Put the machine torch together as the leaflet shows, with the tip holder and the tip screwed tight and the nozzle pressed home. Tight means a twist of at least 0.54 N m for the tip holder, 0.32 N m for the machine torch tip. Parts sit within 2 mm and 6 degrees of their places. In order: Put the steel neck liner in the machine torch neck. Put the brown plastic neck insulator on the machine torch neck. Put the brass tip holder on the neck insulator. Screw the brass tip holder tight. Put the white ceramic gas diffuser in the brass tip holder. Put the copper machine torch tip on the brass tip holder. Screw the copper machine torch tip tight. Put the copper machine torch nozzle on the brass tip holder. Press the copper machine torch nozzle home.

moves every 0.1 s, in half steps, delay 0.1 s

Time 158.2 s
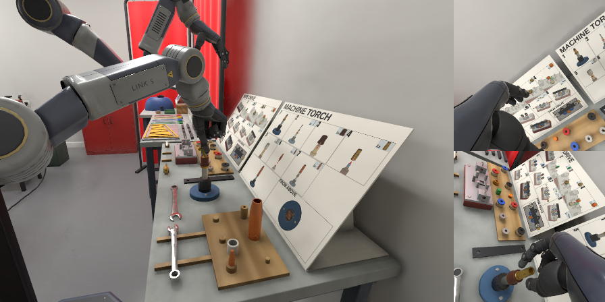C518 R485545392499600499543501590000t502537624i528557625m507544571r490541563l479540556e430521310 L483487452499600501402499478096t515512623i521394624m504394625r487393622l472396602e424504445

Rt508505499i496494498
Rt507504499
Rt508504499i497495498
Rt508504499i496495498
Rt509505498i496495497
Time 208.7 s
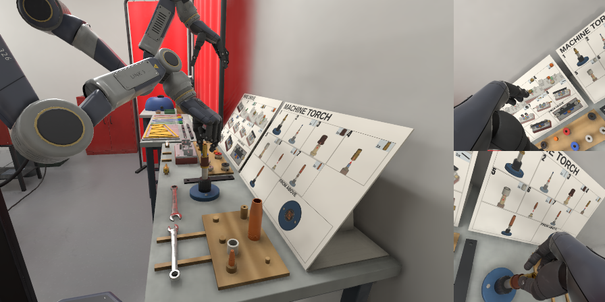C518 R487546394498600501598502483004t516533625i516560626m507543574r490540566l478540559e429523333 L483487452499600501402499478096t515512623i521394624m504394625r487393622l472396602e424504445

R501500494500444500500
R503500492500444498500t497501499
R503498492500446498500t495502499
R503498490500446500500t493503499
R500500496500520500500t491503499
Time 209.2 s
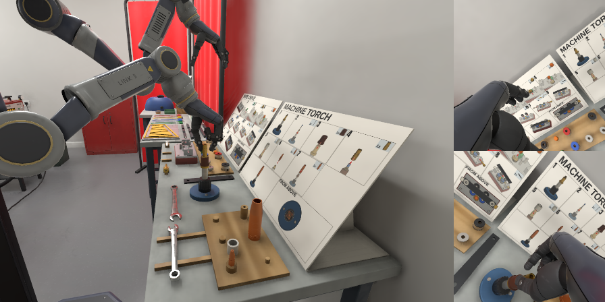C518 R487546394498600500595502530005t521532625i516560626m507543574r490540566l478540559e423526324 L482487453499600500403499478096t515512623i521394624m504394625r487393622l472396602e424504445

Rt490503499
Rt492506499
hold
R503498496500502500500t496507498
R503498496500510500500t497508498
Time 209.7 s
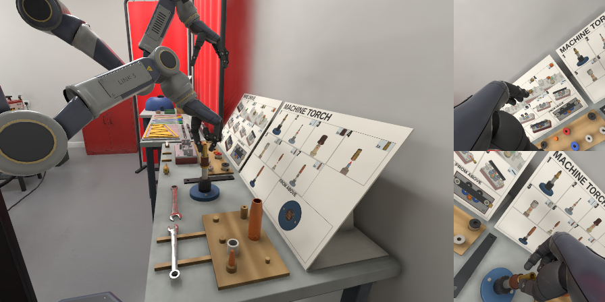C518 R486546394498600500598502522007t513530625i516560626m507543574r490540566l478540559e424526325 L482487452499600501402499478096t515512623i521394624m504394625r487393622l472396602e424504445

R503500494500526500500
R503498496500536498500t498508498
R503498496500540498500t499509498
R504498498500540500500t499509497
R504498498500540500500t500509497
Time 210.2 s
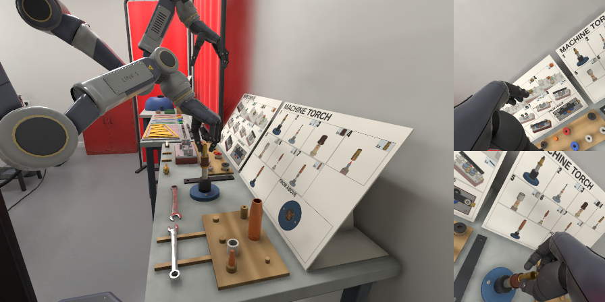C518 R486546393498600501600502495005t512531625i516560626m507543574r490540566l478540559e425525329 L482487452499600501402499478096t515512623i521394624m504394625r487393622l472396602e424504445

R504498498500532498500t502509497
R502498498500516498500
Rt503510498
Rt504509498
Rt504509498
Rt503502500i500495500
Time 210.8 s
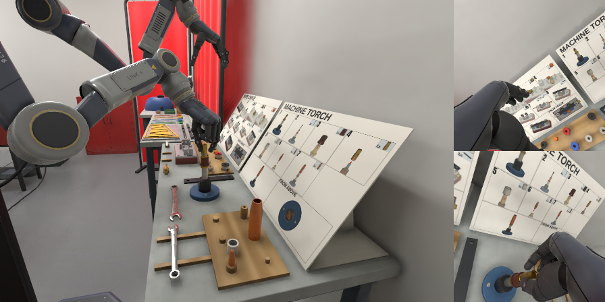C518 R486546393498600501598502478004t513533624i516560626m507543574r490540566l478540559e427524333 L482487452499600501402499478096t515512623i521394624m504394625r487393622l472396602e424504445

R504498498500502500500t501500500
R500498496i501494500
Ri501494500
Rt500505499i501496499r500500499
Rt500509498i501493497m500500498r500500497l501500498
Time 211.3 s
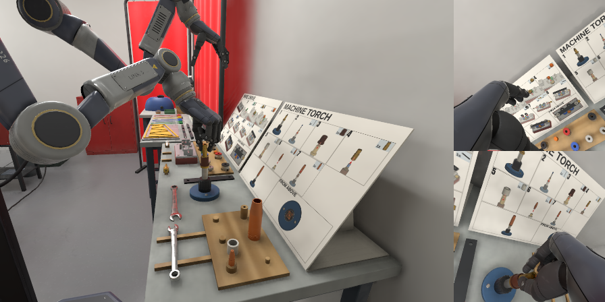C518 R487546393498600501597502478001t516533625i516554626m507543574r490540566l478540559e427524333 L483487452499600501402499478096t515512623i521394624m504394625r487393622l472396602e424504445

Ri501495497m500500497
Ri501495498m500500497r500500497l501500497
Rt500508498i501495498m500500497r500500497
R500498498t500508497i501494498m500500497r500500497l500500498
Rt500509497i501494497m500500497r500500497l500500498
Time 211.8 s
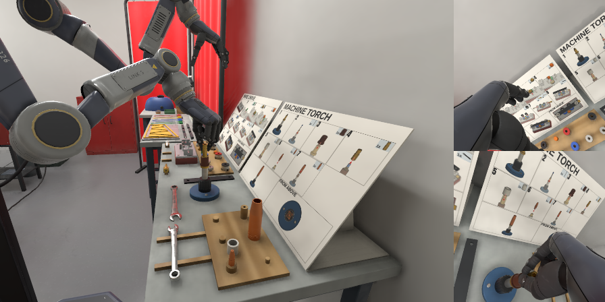C518 R487546394498600501597502478000t517537624i517550624m507544570r490540562l479540556e427524333 L483487452499600501403499478096t515512623i521394624m504394625r487393622l472396602e424504445

Rt500510497i501493497m500500497r500500497l500500498
Rm500500497l500501498
R500498496t499509497i500495498m500500497r500501498l500501498
R500498496t499509497m500500497l500501498
Ri501495498m500501498r500501498
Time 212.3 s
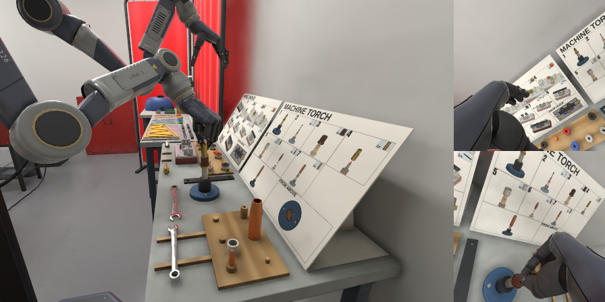C518 R486546394498600501597502478000t517539623i518546622m507544565r490541558l479541553e427524333 L482487452499600501402499478096t515512623i521394624m504394625r487393622l472396602e424504445

Rl500501499
Rm500501499r499501499l500501499
Rt500510496
Rr499502499
R500500496500510500500t498499501i498506503m499499512r500499510l501497509
R500500498500526500500t499504499i499503501m500499510r500498509l501497508
R502498498500538500500t499508497i500497498m500500505r500499504l500499503
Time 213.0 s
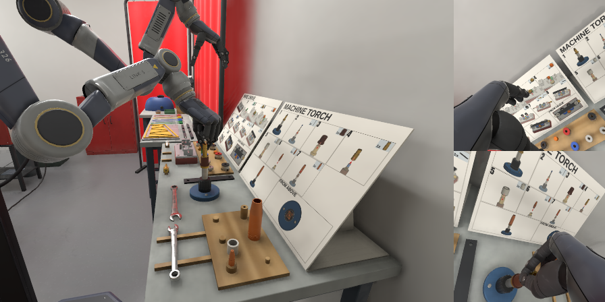C518 R487546394498600501596502472000t517539624i517548624m506543569r490541561l479539556e427523334 L482487452499600501402499478096t515512623i521394624m504394625r487393622l472396602e424504445

R502498498500532500500t500511496i502493496m500500497r500500497l501500497
R500498498500516500500i501494497r500500497l501501497
Rm500500497r500500497l501501498
Rm500500497r500501497l500500498
Rm500500497l500500498
